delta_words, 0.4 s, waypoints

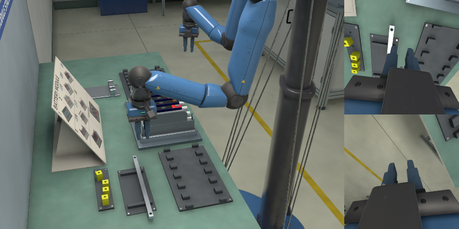R 86 778 1885, 0 100 0, -98 0 19, 24. L -102 778 1114, 0 100 1, 97 0 24, 19. Base. Camera 895, 0 53 85, 100 0 0

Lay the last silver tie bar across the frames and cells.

R right 0 L right 17 down 8 near 128 tipaway 0 B500500500
